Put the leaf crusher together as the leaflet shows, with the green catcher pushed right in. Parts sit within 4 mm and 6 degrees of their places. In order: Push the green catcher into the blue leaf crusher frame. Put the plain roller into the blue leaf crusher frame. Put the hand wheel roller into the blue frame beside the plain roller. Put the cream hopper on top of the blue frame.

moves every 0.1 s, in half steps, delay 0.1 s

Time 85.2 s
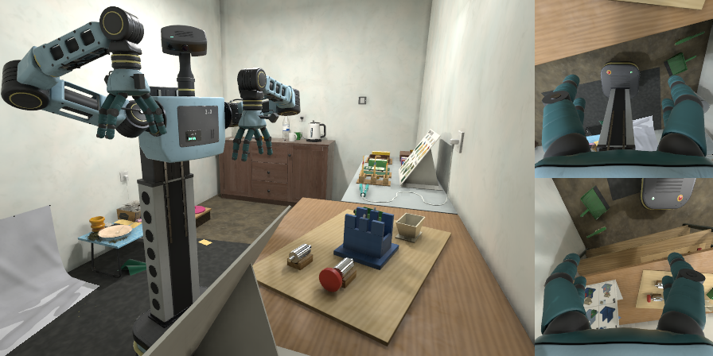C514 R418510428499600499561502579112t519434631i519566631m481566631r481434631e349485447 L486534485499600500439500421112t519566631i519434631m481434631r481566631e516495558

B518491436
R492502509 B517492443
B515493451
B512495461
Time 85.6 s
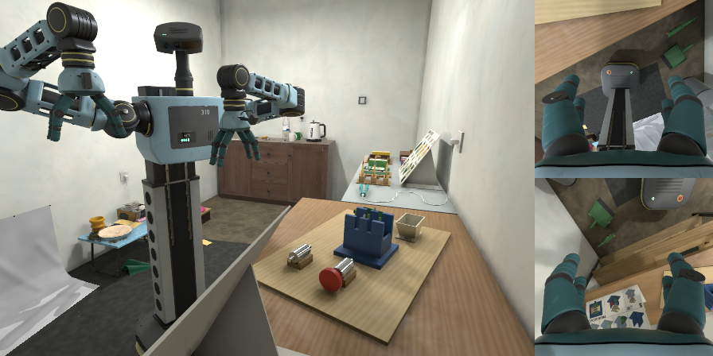C514 R397511421499600499575501566112t519434631i519566631m481566631r481434631e333486453 L475533465500600501425500434112t519566631i519434631m481434631r481566631e518495529

B508497471
B505498482
B503499492
B507498499
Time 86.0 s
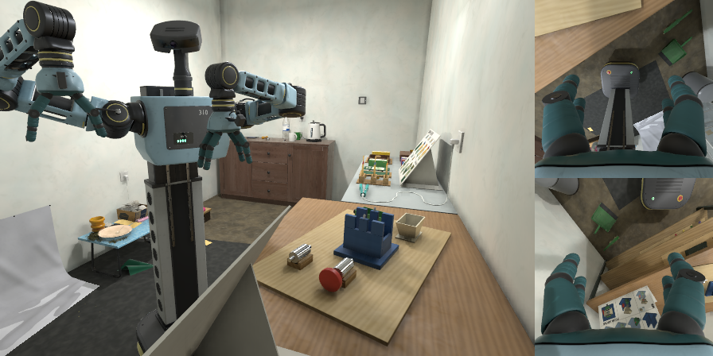C514 R389511419499600499579501561112t519434631i519566631m481566631r481434631e326486457 L470534457499600501421500439112t519566631i519434631m481434631r481566631e517495515

B518496501
B531493500
B541491500
B546489500
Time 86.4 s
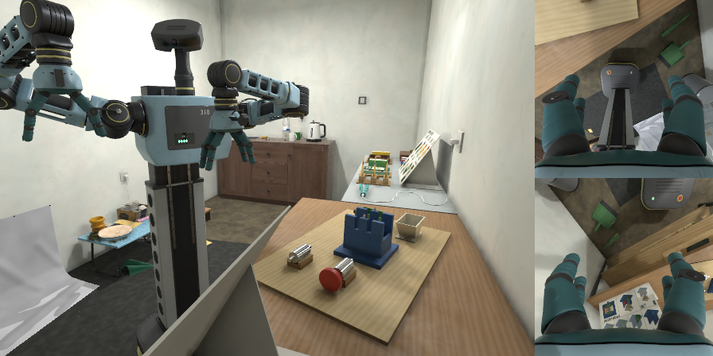C514 R393510412499600499580502560112t519434631i519566631m481566631r481434631e329485450 L474533449500600500420500440112t519566631i519434631m481434631r481566631e520495508

R496504500 B546489501
R490504498 B541491500
B534493500
R490502502 B523495500
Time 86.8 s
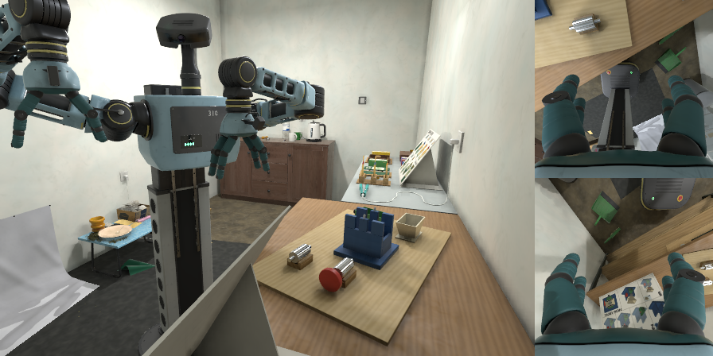C514 R401510396498600499580502561112t519434631i519566631m481566631r481434631e337485432 L482534433499600501420500439112t519566631i519434631m481434631r481566631e528495490

R492500508
hold
R488500512
hold
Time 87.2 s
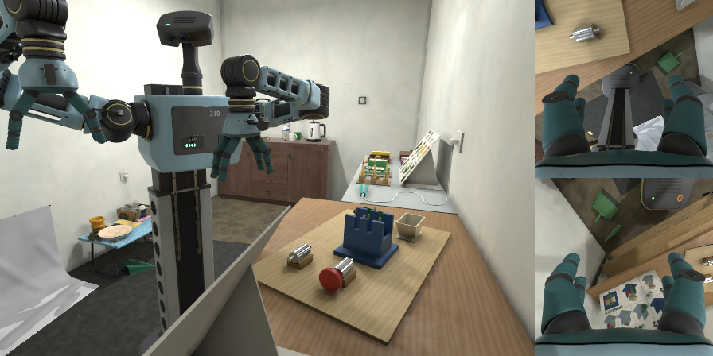C514 R403510391498600499579502561112t519434631i519566631m481566631r481434631e340485427 L484533428499600500420500439112t519566631i519434631m481434631r481566631e530495485

hold
hold
hold
hold
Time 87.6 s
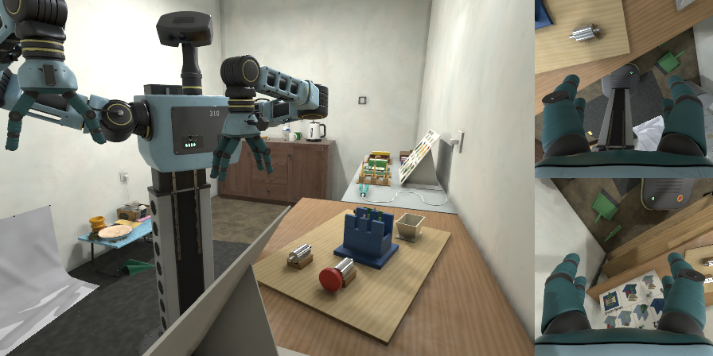C514 R403511390498600500580502561112t519434631i519566631m481566631r481434631e340485427 L484534427499600501420500439112t519566631i519434631m481434631r481566631e530495485

R492500506
hold
hold
hold
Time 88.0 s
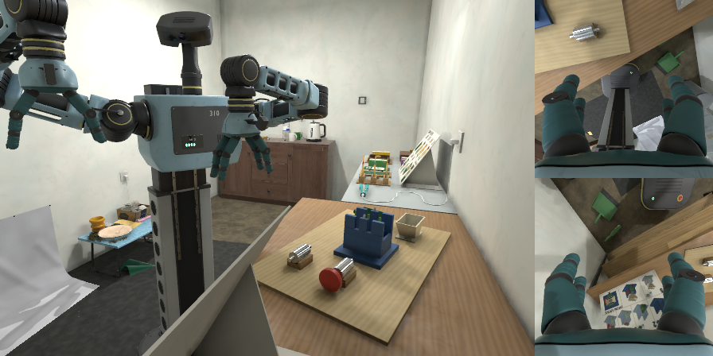C514 R403510391498600499580502561112t519434631i519566631m481566631r481434631e340485427 L484534428499600500420500439112t519566631i519434631m481434631r481566631e530495485

hold
hold
E502500
E516502
E542506
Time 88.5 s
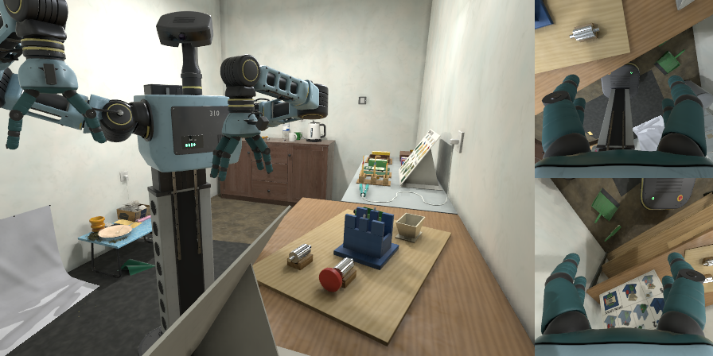C514 R403510390498600499580502561112t519434631i519566631m481566631r481434631e340485427 L484534428499600500420500439112t519566631i519434631m481434631r481566631e530495485

R494504502 E575512
E606517
E631521
E645522
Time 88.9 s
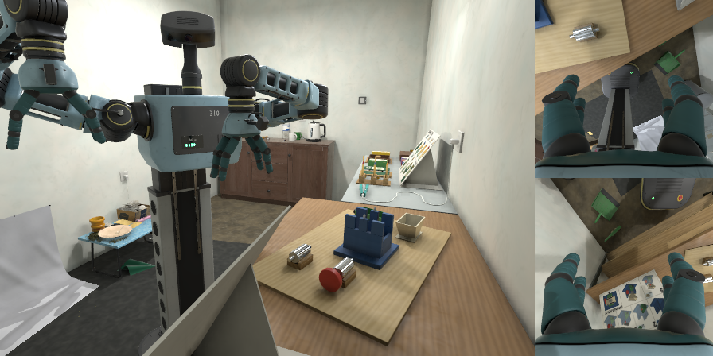C514 R404510390498600499580502561112t519434631i519566631m481566631r481434631e340485427 L484534428499600500420500439112t519566631i519434631m481434631r481566631e530495485

E647523
E637521
E616518
E586513
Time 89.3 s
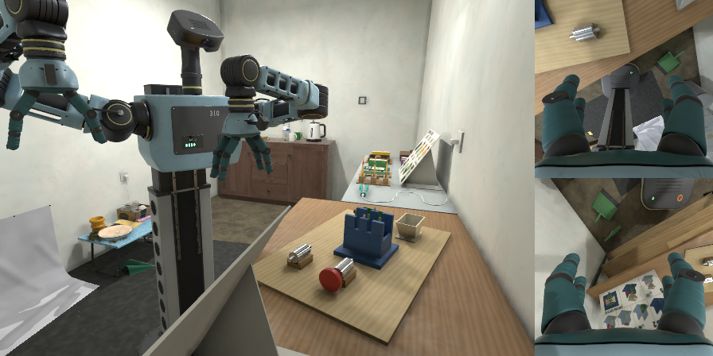C514 R404510390498600499580502561112t519434631i519566631m481566631r481434631e340485427 L484534428499600500420500439112t519566631i519434631m481434631r481566631e530495485

E551508
hold
hold
hold
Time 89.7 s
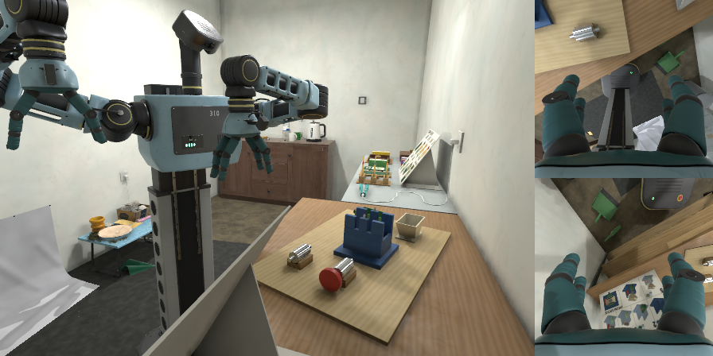C514 R404510390498600499580502561112t519434631i519566631m481566631r481434631e340485427 L484534428499600500420500439112t519566631i519434631m481434631r481566631e530495485

hold
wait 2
L509506511499500498500t500493500i500507500m500507500r500493500
L520510522497500497500t500488500i500512500m500512500r500488500
L540518540494500496500t500488500i500512500m500512500r500488500
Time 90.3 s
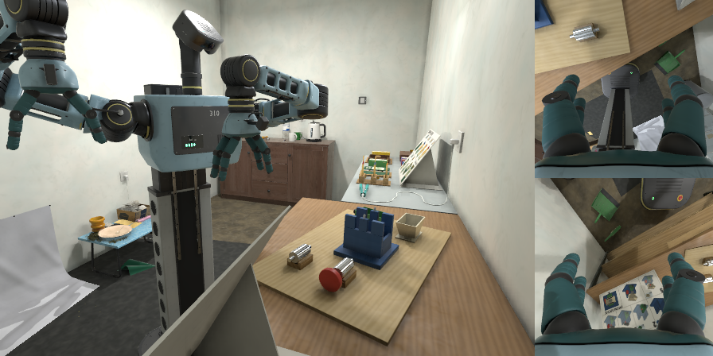C514 R404510390498600499580502561112t519434631i519566631m481566631r481434631e340485427 L485534428499600500420500439112t519565631i519435631m481435631r481565631e530495485

R493502503 L554524554493500494500t500489500i500511500m500511500r500489500
L566532566493498492500t500498501i500504501m500504501r500496501
L573538574493498492500t500487501i500520501m500520501r500480501
L576540577492498490500t500496500i500504500m500504500r500496500
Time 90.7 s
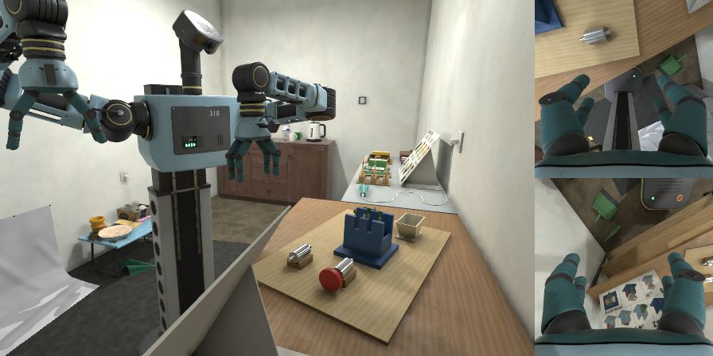C514 R404510390499600499580502561112t519434631i519566631m481566631r481434631e340485427 L491536434501600497420499439088t519552631i519447631m481447631r481553631e539497493

L579540578492500490500t500498499m500501499
L580540580492500490500t500496499i500506499m500506499r500494499
L582540581492500490500t500501499i500497499m500497499r500503499
L585540582492498490500r500502499
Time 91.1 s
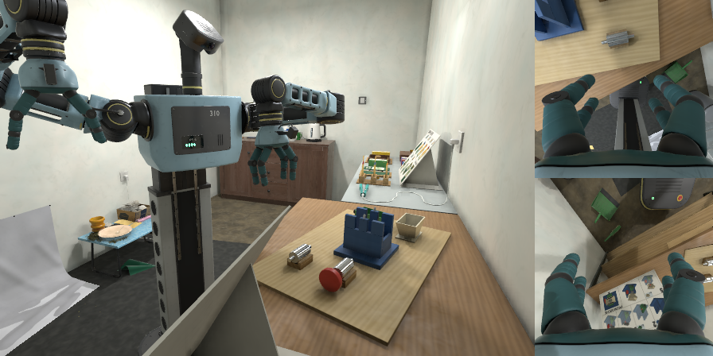C514 R404510390499600499580501561112t519434631i519566631m481566631r481434631e340485427 L505543447506599491421499439075t519546631i519455632m481454632r481545632e549501508

L585538582492498490500
L584538580490498491500t500502500
L582538581492500490500i500499500m500499500
L582536581492500490500
